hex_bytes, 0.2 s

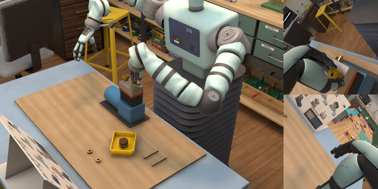R -229 718 1381, 0 100 0, -66 0 -75, 81, tips 12 -10 103, 18 89 104, 3 89 105. L -15 767 1231, 0 100 0, 27 0 -96, 21, tips 15 -23 105, 18 -55 105, 4 -56 105. Base. Camera 1767, 0 55 83, 100 -1 0

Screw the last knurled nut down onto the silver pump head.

8008008008008008000008008008008008008008008008008058038037FB7FFD2DECA80B82F80D7FD7EB8027FC7EA809800800800
